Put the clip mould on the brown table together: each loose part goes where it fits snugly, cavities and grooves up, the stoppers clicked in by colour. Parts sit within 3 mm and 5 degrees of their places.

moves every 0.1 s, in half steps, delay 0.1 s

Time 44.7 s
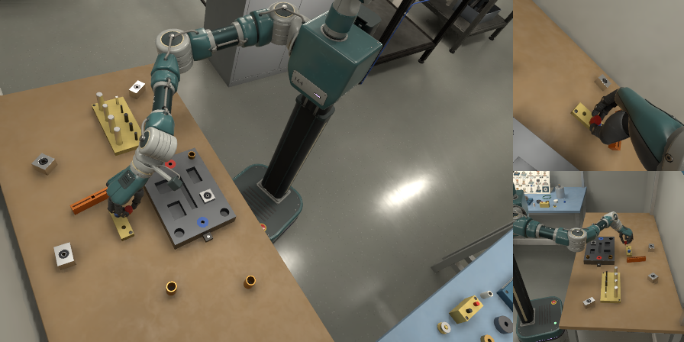C554 R461724363500600500424499435011t515533624i523560625m506560625r490542557l478541552e480669461

R547492595r500501499e475500587
R547498595e481498583
R547500595500500500500
R547500595
R546504592
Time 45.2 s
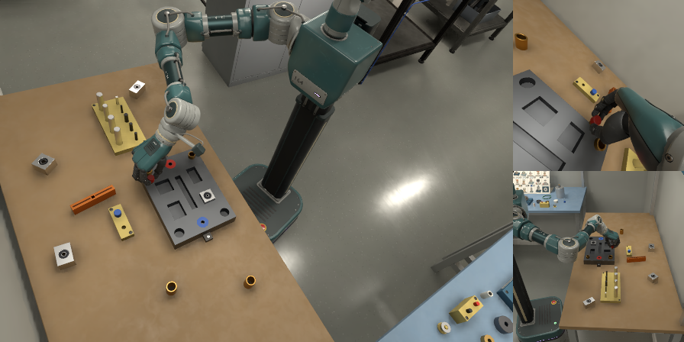C554 R472722388498600498424497435011t515533624i523560625m506560625r490543556l478542551e473668484

R544508587
R538512574t500520493
R531516559e502498550
R522520538500500500500e502498533
R511520517
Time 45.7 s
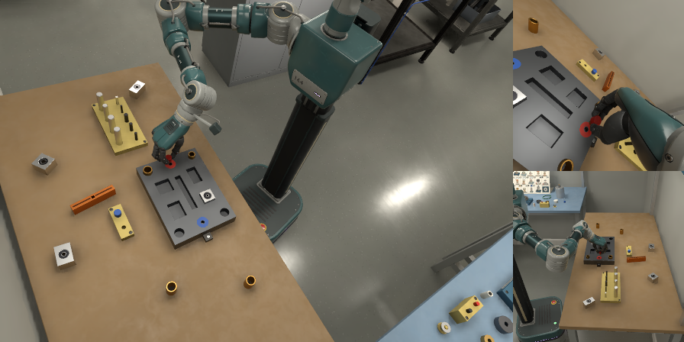C554 R481725407498600498424497435011t515533624i523559625m506560625r490543556l478542551e473669502

R504518506
hold
hold
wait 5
R504500500
R505502498501500498500
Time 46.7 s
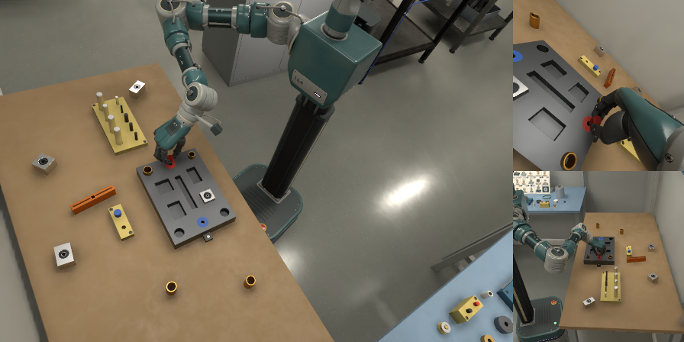C554 R482728409498600498424497435011t515533624i523559625m506560625r490543556l478542551e473670504

R505506498
R504508500
R504508501
R504508501
R502510501
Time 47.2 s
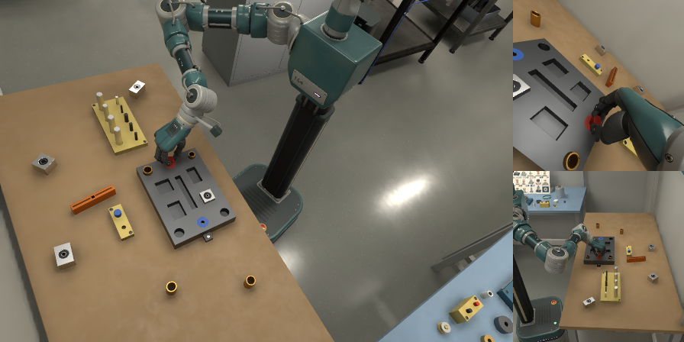C554 R482729408499600498424498435011t515533624i523559625m506560625r490543556l478542551e473670503

R503510499
R504512500
R504508500
R504510501
R504510501
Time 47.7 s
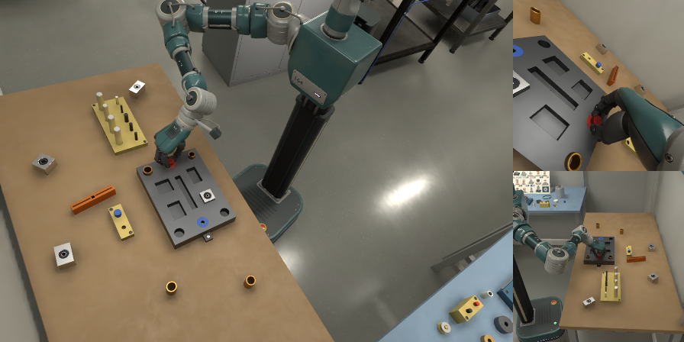C554 R482732408499600498424498435011t514533624i523559625m506560625r490543556l478542551e474672503

R504510500
R504512500
hold
R503500499500500500500
hold
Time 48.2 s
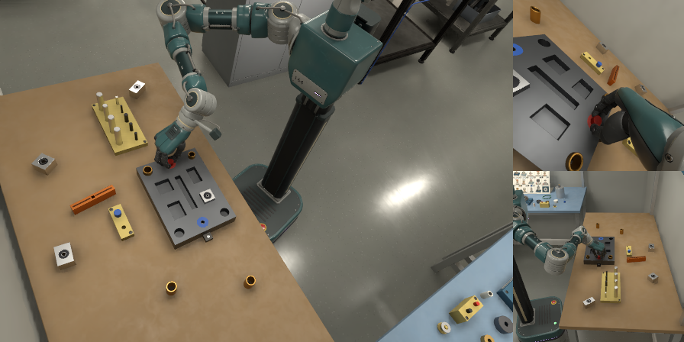C554 R482733408499600498424498435011t514533624i523559625m506560625r490543556l478542551e474672503

hold
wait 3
R504496500
R504492500
R504492500500498500500
hold
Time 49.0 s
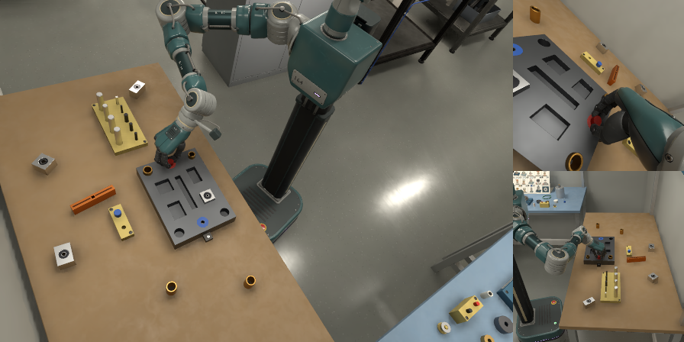C554 R482733408499600498424498435011t514533624i523559625m506560626r490543556l478542551e474672503

hold
R504490500t500515495i499493498m500491496
R504488500t500505499i500497500m500497499
R504484500t500499500i500501500m500501500
R504480500t500499500
R501474503500502500500t500498499i499502499m500501499
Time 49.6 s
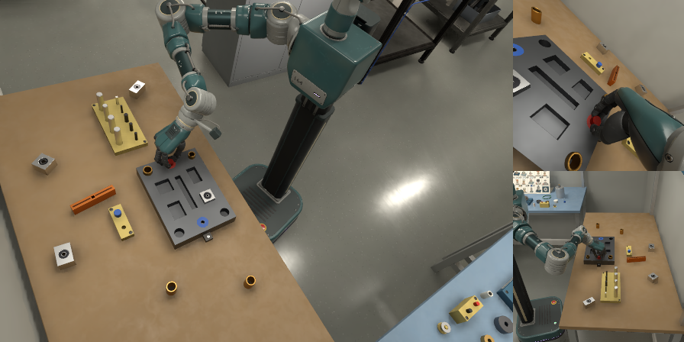C554 R482732408499600498425498434013t514532624i524560626m506561626r490543556l478542551e474672504

R498472510t500501500i500499500m500498499
R487472527500510500500t500497500i500503500m500503500r500499502l500499501
R476478551500520500500t501492500i500508500m500508500r500498504l500499504
R466484573500530500500t501488500i500513500m500513500r500499503l500499503
R461488586503536499500r500499507l501499505
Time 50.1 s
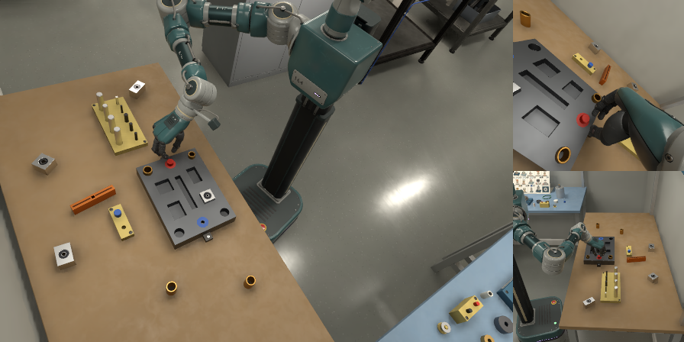C554 R479725414499600498420498440019t514529624i523563625m506564626r490542558l478541552e474669509

R458492593503538499500i501507500r500499505
R458494593502536501500l500500503e521474574
R458498593502536501500r500500502l500500502e523470573
R456498592500538500500r500500502
R456498592501538498500
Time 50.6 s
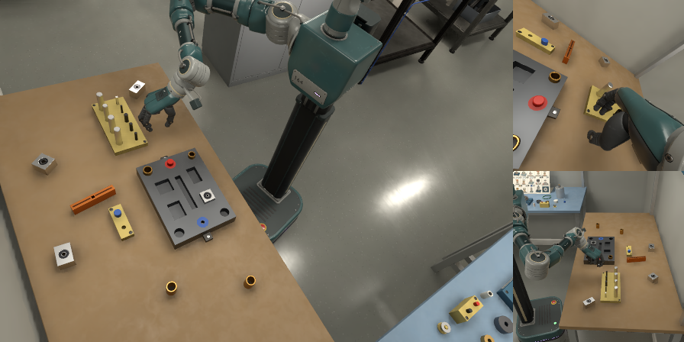C554 R468723438499600499405499469040t515519624i524574625m506574626r490540564l478540558e479663528

R458498593503536499500l501500501
R456500592502536501500
R455502594502538501500l500499501
R455502594502538501500
R458504593500538500500
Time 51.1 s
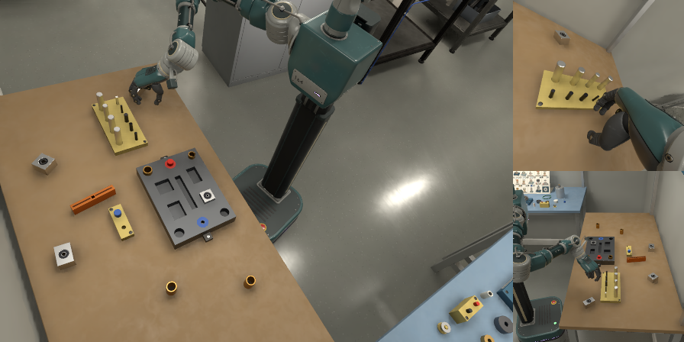C554 R455723463499600499400499503040t515519624i524575625m506574626r490540566l479539559e487657544

R460508589501536498500
R462514584501534498500
R467520569502528501500
R476524551502522501500
R490526526500512500500
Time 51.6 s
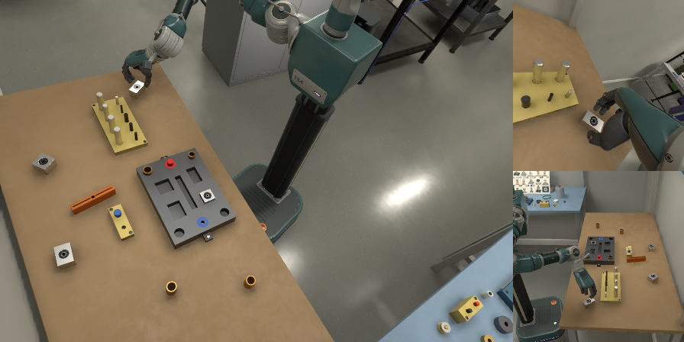C554 R444726485500600500406500534040t515519624i524575625m506574626r490540566l478539560e494652552

R499522508
R502512501
hold
hold
hold
hold
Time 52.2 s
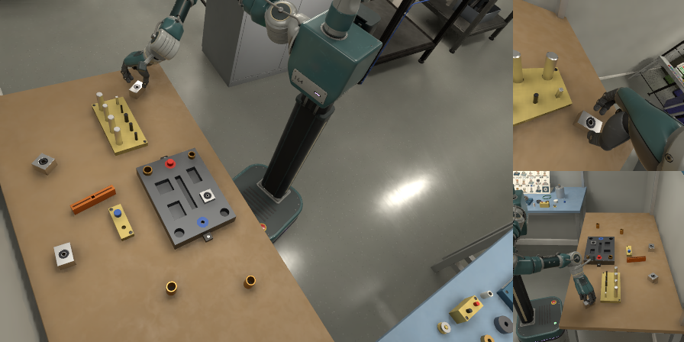C554 R443731489500600500408500539040t515519624i524575625m506574626r490540566l478539560e494652552

R503508497
R503518497502502501500
R503524499
R502524501t500502500i500498500m501497499
R502518501t500504500i500496500m501494499
R503510499t500504500i500496500m500495500
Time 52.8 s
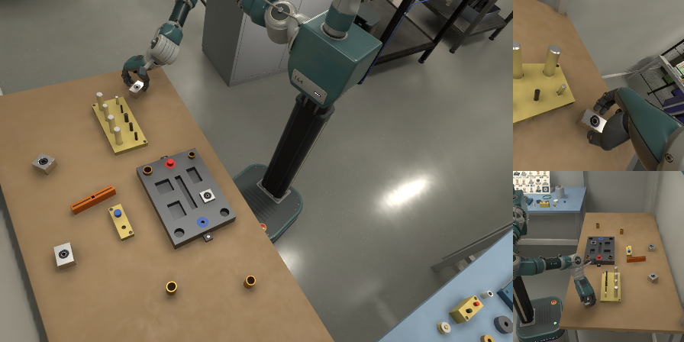C554 R443736489500600501408500539039t515520624i524574625m506574625r490540566l478539560e492654550

Rt500504500i500496500m500496500
Rt500503500i500496500m500496500
Rt500503500i500496500m500495500
Rt500503500i500496500m500501500
Rt500499500i500498500m500501500
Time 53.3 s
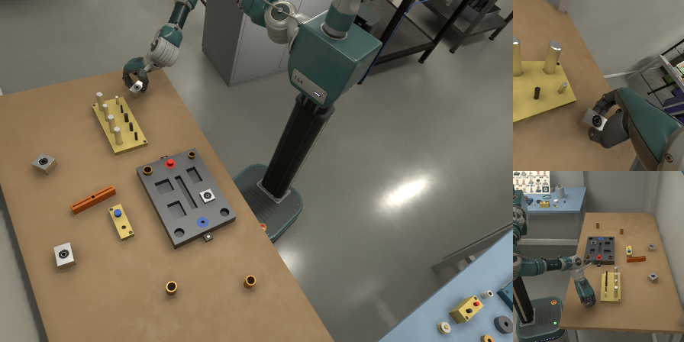C554 R442737489500600501408500539028t515525624i524568625m506568626r490540566l478539560e492654550

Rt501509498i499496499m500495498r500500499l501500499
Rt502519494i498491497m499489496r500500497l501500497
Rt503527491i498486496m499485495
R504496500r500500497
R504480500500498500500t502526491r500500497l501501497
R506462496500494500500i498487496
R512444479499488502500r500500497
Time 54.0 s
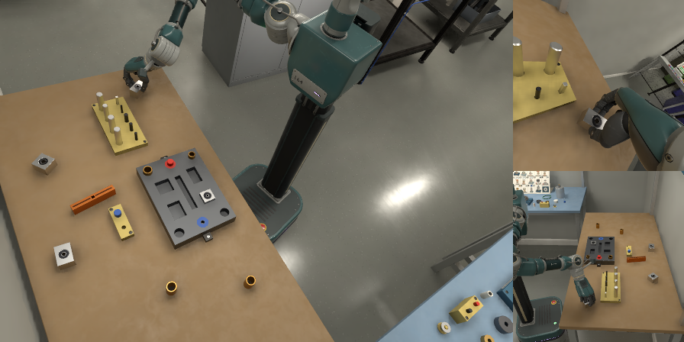C554 R443734488500600500407500537024t515527624i524566625m506566625r491540561l479540555e493653551

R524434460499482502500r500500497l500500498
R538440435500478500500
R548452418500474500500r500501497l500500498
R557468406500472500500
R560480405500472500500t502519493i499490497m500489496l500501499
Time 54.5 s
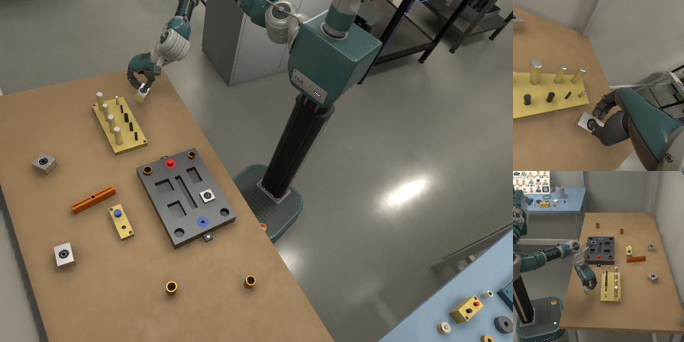C554 R451721473499600500402499520000t516544619i522557622m506557622r491540558l479540553e491654549

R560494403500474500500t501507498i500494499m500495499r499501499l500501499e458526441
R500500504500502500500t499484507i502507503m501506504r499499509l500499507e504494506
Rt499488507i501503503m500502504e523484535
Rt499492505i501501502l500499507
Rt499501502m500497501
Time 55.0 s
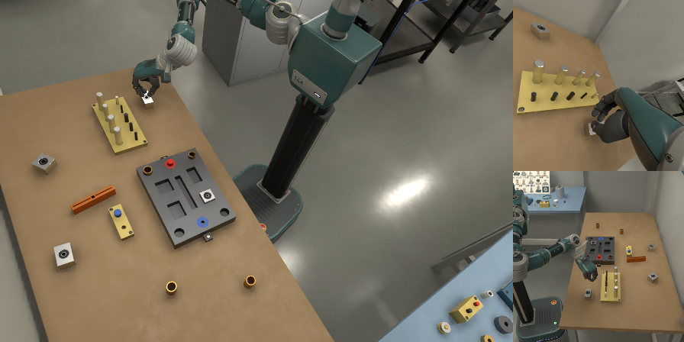C554 R455720466500600500401500513007t515537624i524560625m506557625r490540565l479539558e487656544

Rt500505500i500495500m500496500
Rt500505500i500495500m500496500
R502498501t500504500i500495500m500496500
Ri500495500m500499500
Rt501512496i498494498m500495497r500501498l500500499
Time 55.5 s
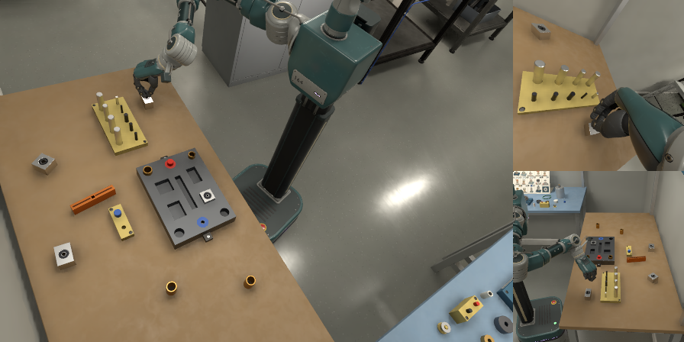C554 R455720466500600500401500513000t515542625i524554626m506552625r490540566l478539560e487656544

Rt502522490i497490495m499490494r500500497l501500497
Rt503528486i496487493m499486492r500500498l501500498
R502494505500496500500t503521490i498491496m499491495r500500499
R499488513500490500500t501500498i500504500m501506500r500500501l500500501
R497486525500480500500t501479501i501516501m501518501r500500502l500500502
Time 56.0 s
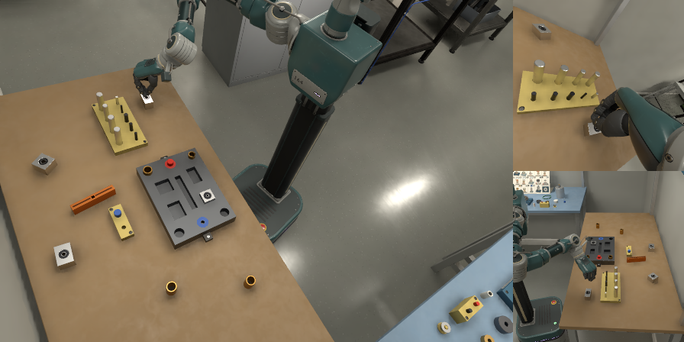C554 R455720467500600500401500511000t515546623i523552625m505550624r490540564l479539558e488656545

R494492532500470500500t500473501i502520500m501523501
R493502536500464500500t500476502i501518500
R494510534500462500500i500510500
R496518528497462501500e541468533
R497526518497462501500e529468524
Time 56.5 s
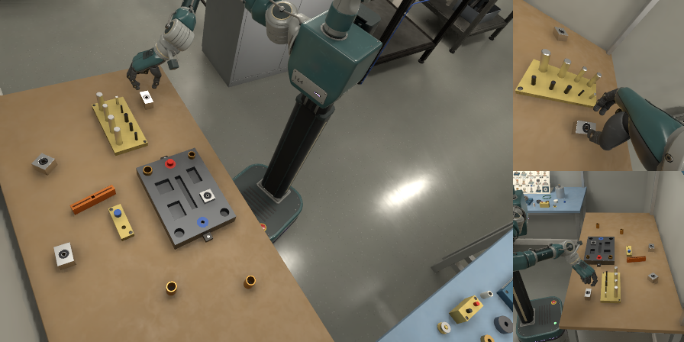C554 R453720475500600501402500482038t515520624i524574625m506574625r490540566l479539559e497650556

R499534513500462500500e518482513
R500536506500464500500e509490505
R500536504500474500500e502496501
R502530501498486499500e498500499
R504520500
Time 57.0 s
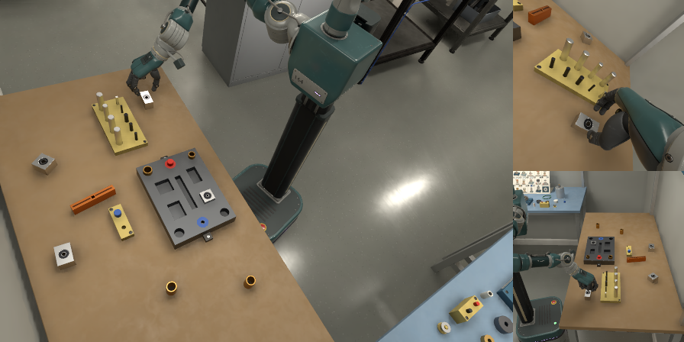C554 R452729478500600501411500455039t515520624i523574625m506574625r490540566l479539559e501645559

hold
R503500499
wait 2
R502500501
R504508500
R504516500
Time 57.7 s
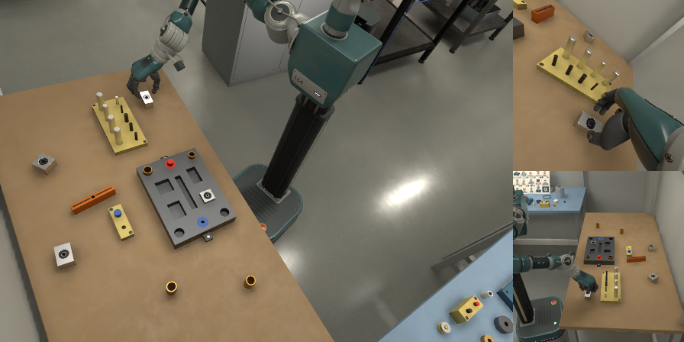C554 R452731478500600500411500454039t515520624i523574625m506574625r490540566l479539559e501646559

R503524499
R501528498t500504500i500497500m500498500
R503522499t500506500i500495500m500495500
R503510499i500495500
R504502501t500504500i500495500m500495500
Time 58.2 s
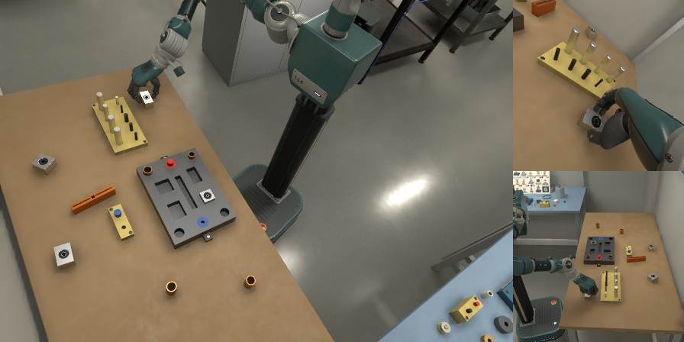C554 R452737477500600500411500454032t515524624i523571625m506571625r490540566l479539559e499648557

Rt500499500i500495500m500495500
Ri500495500m500495500
Rt500504499i500497499m500498499
Rt501516496i499494498m500494497r500501498l500500498
Rt502527492i499490497m500491496r500500497
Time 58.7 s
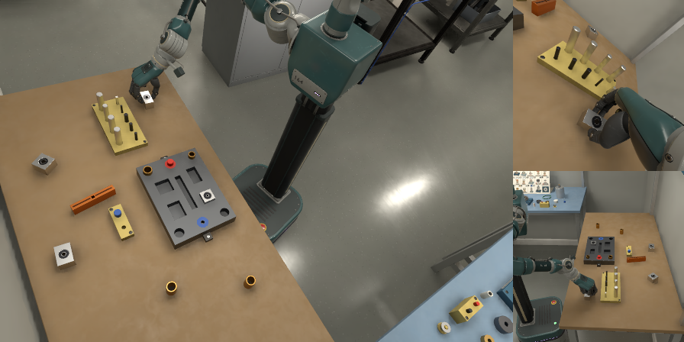C554 R452737478500600500411500454027t515524624i524566625m506567625r490540566l479539559e499648557

Rt502528490i498488496m499489495l501500497
Rt502527491i498486496m499488495r500500497
R501496498m499487495r500500497l501501497
R501482496
R503464493t503527491r500500497l500500498
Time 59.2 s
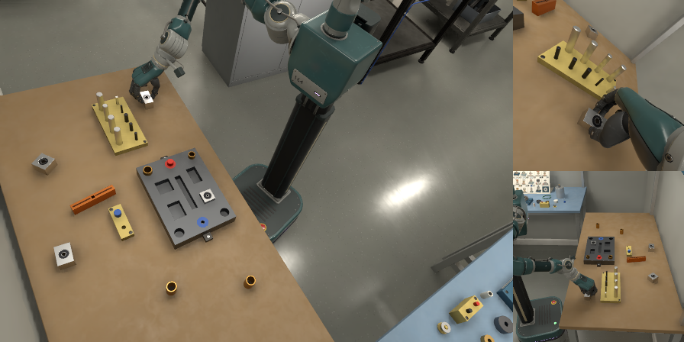C554 R452737478500600500411500454024t515527624i523566625m506566625r490540561l479540555e499647557

R509444476l500500498
R517434455499498502500
R525440428r500501497l500501498
R532454411502498501500
R538468399
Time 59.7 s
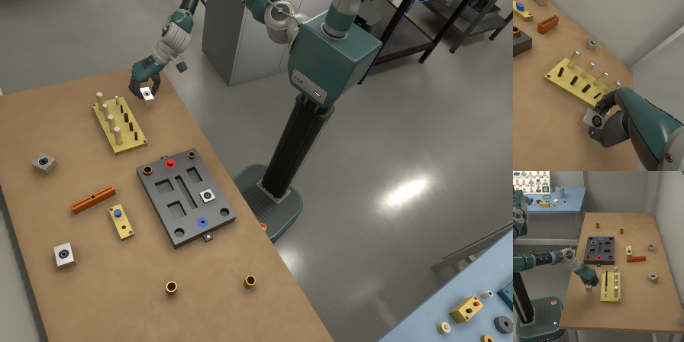C554 R455725469500600500412499453024t515527624i523566625m506566625r490540559l479540553e498648556

R544476397500498500500
R549486399499496502500r500501499l500501499
R554490403
R559494402500498500500e451542404
R562496404500498500500t502527490r500502499
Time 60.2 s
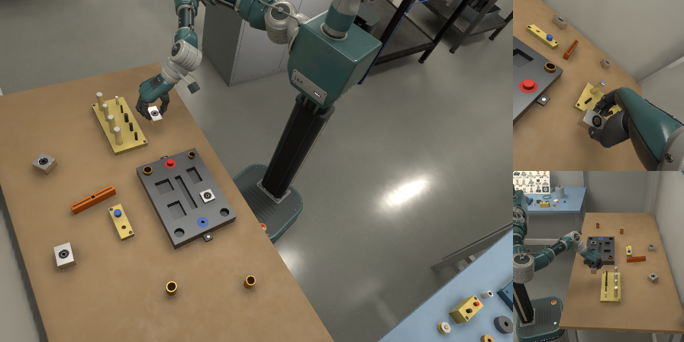C554 R466720442499600500413499451024t515527624i523566625m506566625r490542556l478541551e483661537

R565496407
R568498410500498500500
R571500414
R574500417499498502500e489532389
R578502425499496502500e498526392
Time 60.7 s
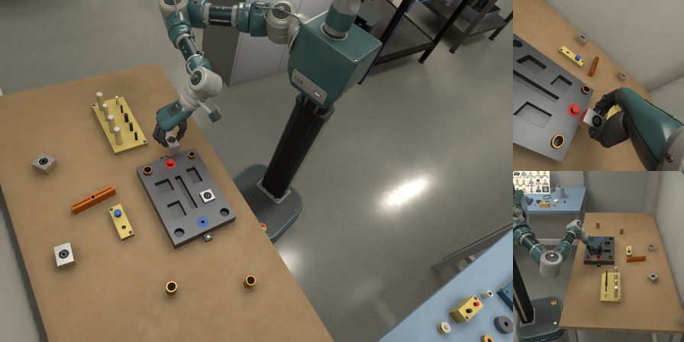C554 R485721416500600500413500450024t515527624i523566625m506566625r490543555l478542551e474674502

R574504430e504522401
R564510445
R550514459
R530518477
R514518492
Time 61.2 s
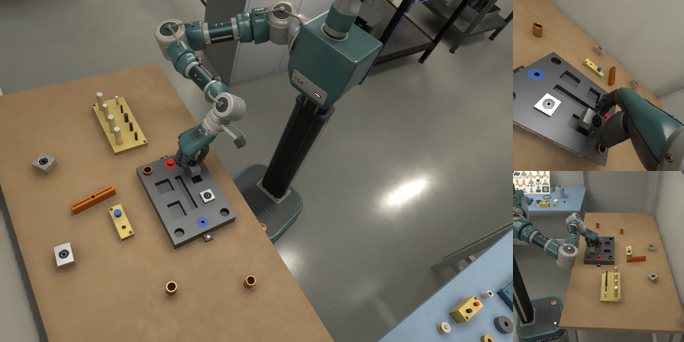C554 R500723401499600500414499449024t515527624i523566625m506566625r490543555l478542551e476679483

R504510500
hold
hold
hold
hold
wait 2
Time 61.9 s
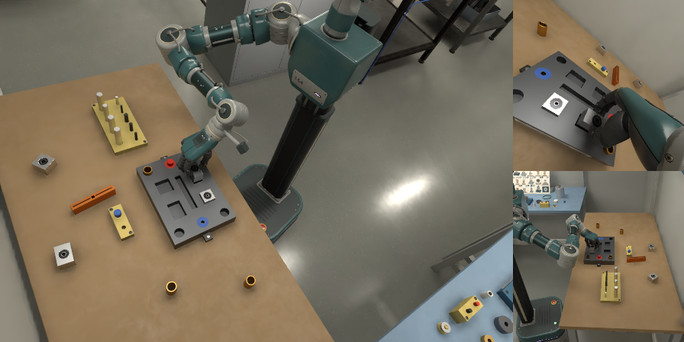C554 R501726400499600500414499449024t515527624i523566625m506566625r490543555l478542551e477681482

R502500501
R503504499499498497500
R504506500
R504506500
R504506501
R502506501
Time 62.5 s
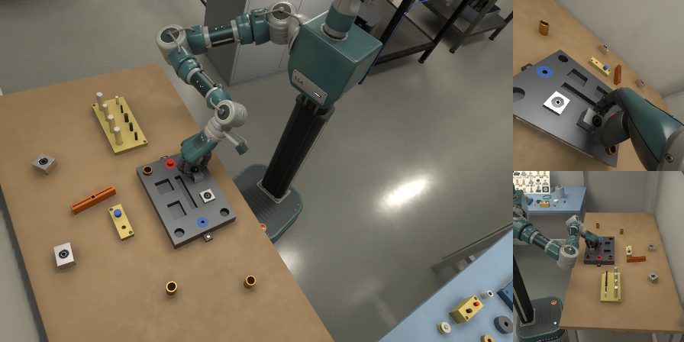C554 R501728400500600500415500448024t515527624i523566625m506566625r490543555l478542551e477682483

R502506501
R503508499
R503508499
R503508499
R502506501
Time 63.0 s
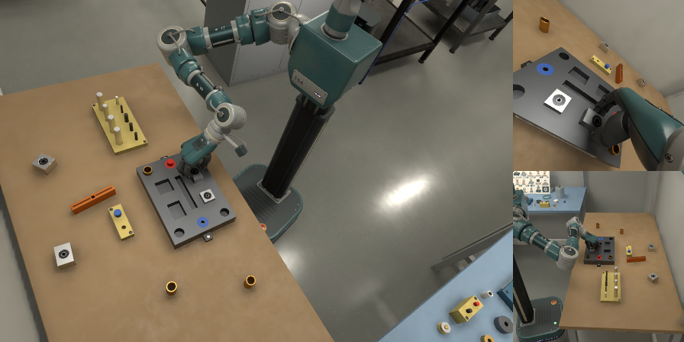C554 R501731400500600500415500448024t515527624i523566625m506566625r490543555l478542551e478683483

R503506499
R503506499
R503504499
hold
hold
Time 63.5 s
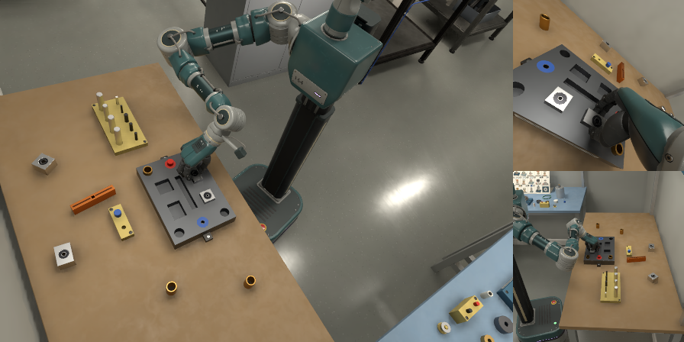C554 R501733400500600499415500448024t515527624i523566625m506566625r490543555l478542551e478684483

R502498501t501521494i499489497m500491497
R502496501t500507498i500496499m500497499
R503492499t500499500i500501500m500501500
R503484499t500499500m500501500
R504472501t500499500i500502500m500502500
R504462501t500499500i500503500m500503500e493478497
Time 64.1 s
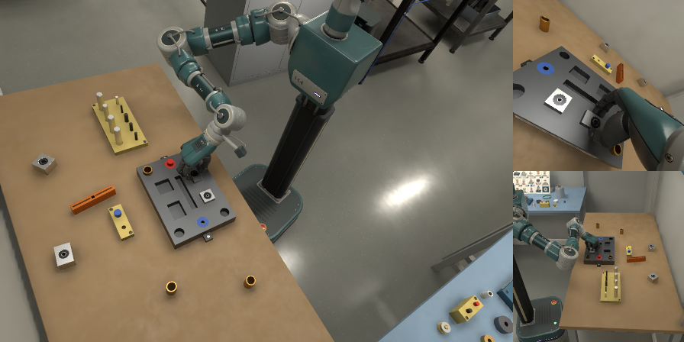C554 R501730400500600499415500448027t515525624i523567625m506568625r490543555l478542551e478683483

R502446501t500496500i500505500m500505500r500499502l500499501e489468494
R502430501m500503500r500498506l501498505
R502428501502500501500m500502500r500498504l500499504
R504438500r500497504l500499503
R504462500502500501500r500498504l500500502
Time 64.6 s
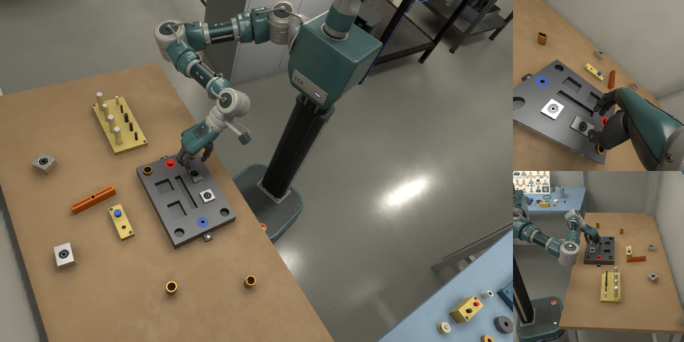C554 R501715400500600500414500448036t515521624i523572625m506572625r490541560l478540555e476677481

R503484499
hold
Rr500500502l500500502
hold
hold
Rr500501501l501499502 B501498504
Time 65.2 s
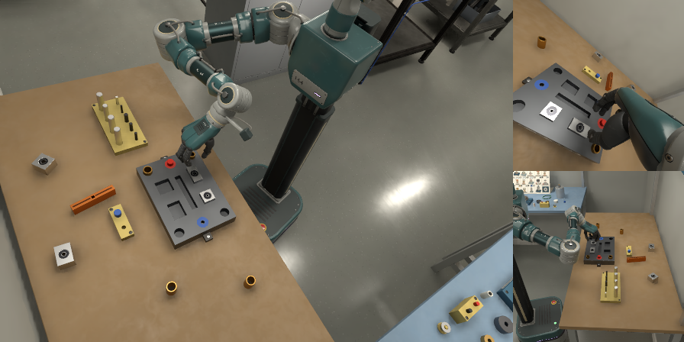C554 R501712400500600500415500448036t515521624i523572625m506572625r490539565l478540558e475675480

B506493517
R502498501 B512486534
B518480551
B522476562
R503500499 B525473568
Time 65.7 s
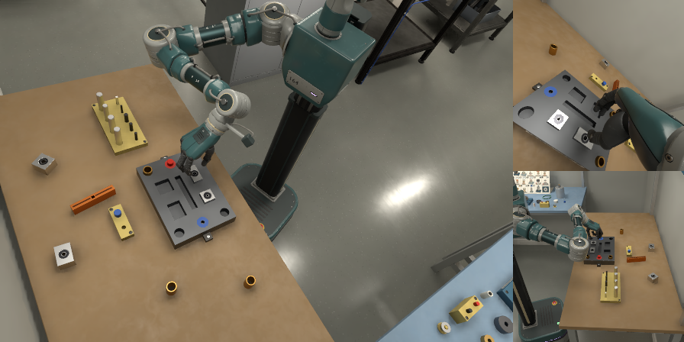C554 R502712388500600500422500437036t515521624i523572625m506572625r491540566l479539560e466675464

B525473567
B522476562
B518480551
B512486536
B506493518
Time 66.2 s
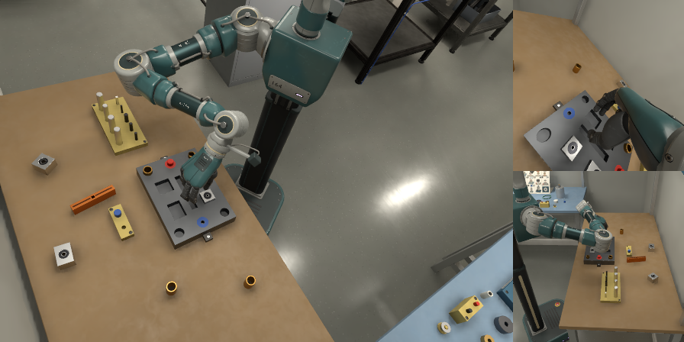C554 R507712370500600500436500423036t515521624i523572625m506572625r491540566l479539560e457675439

hold
hold
hold
hold
hold
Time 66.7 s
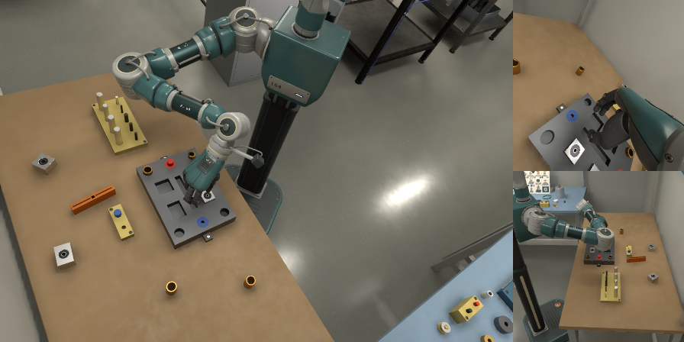C554 R508712369500600500437500422036t515521624i523572625m506572625r491540566l479539560e456675435

hold
hold
R501496492t500499500i501501500m500502500
R498496478t500498500i500502500
R493502457
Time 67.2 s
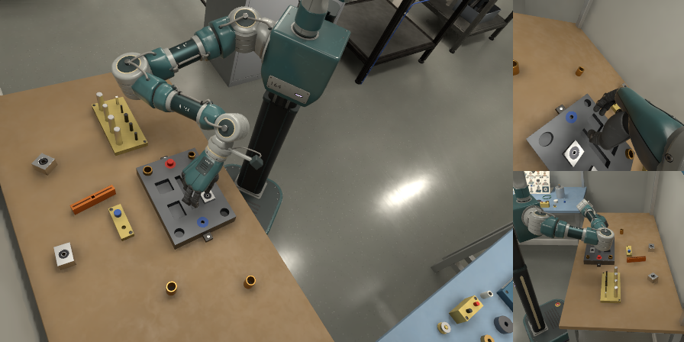C554 R507711367500600500437500422037t515521624i524573625m506573625r491540566l479539560e456675435

R490510436i500501500
R485514417
R482516406e524498464
R480518400e528496459
R481518399e533498457
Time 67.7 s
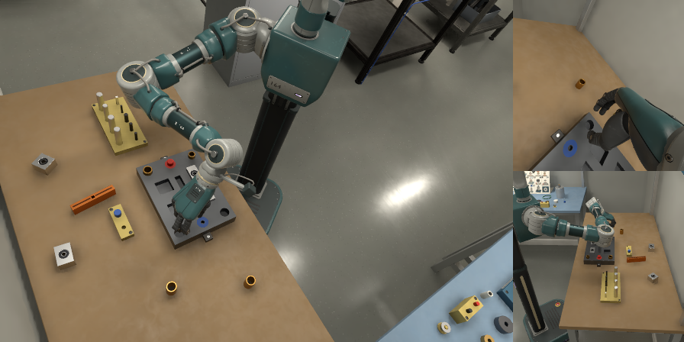C554 R503715347500600501437501422040t515519624i524574625m506574625r491540566l479539560e460675428

R482520401e539502455
R482522401e543502454
R482526406e548502454
R484530413e551504455
R488536431e545506466
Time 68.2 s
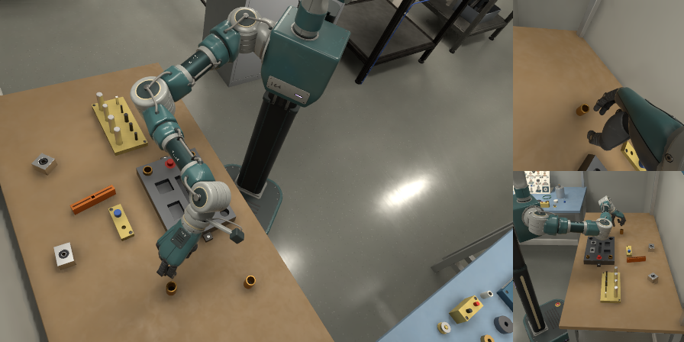C554 R497721322500600501437501422040t515519624i524574625m506574625r491540566l479539560e471674415

R492538454
R496532477
R501524492
R503512499
hold
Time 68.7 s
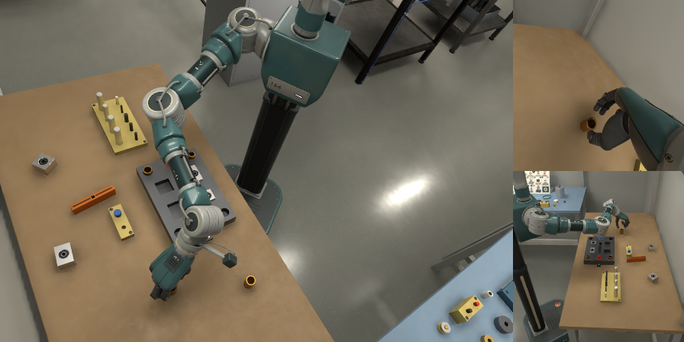C554 R496730313500600501438501422040t515519624i524574625m506574625r491540566l479539560e479677410

hold
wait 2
R500508504
R497518507
R498526506
R501526503t500503500i500497500m500498500
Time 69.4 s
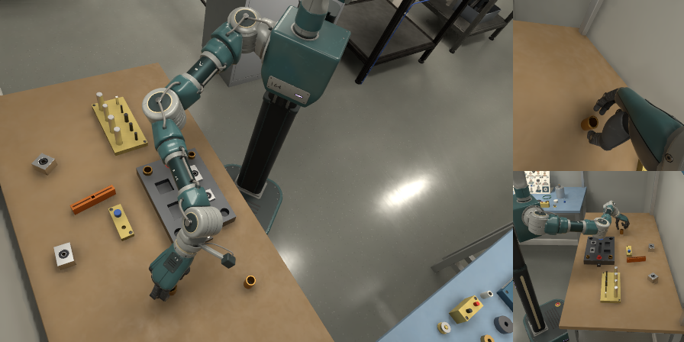C554 R495733313500600500437500422040t515519624i524574625m506574625r491540566l479539560e479678410

R504520501t500505500i500495500m500495500
R504510501498500499500i500495500
Rt500504500i500495500m500495500
Rt500504500i500495500m500495500
Ri500495500m500495500
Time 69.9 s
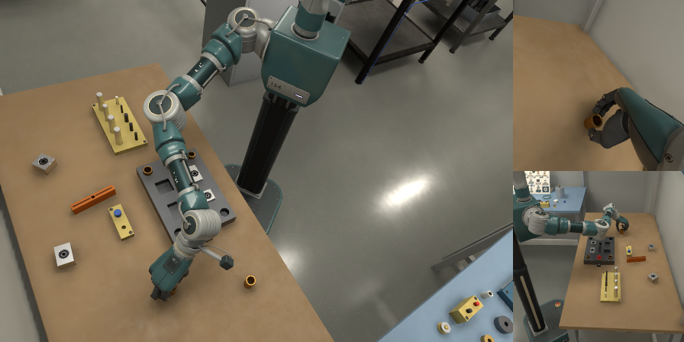C554 R495736313500600500437500422029t515524624i524568626m506568625r491540566l479539560e480680411

Rt500504500i500494500m500495500
Rt500504500i500494500m500495500
Rt500501500i500499500m500499500
R504500501t501506499i499498499m500498499r500500499l500500499
Rt501511497i499496498m500497498r500500497l500500497
Rt501513497i499494498m500495498l501500497
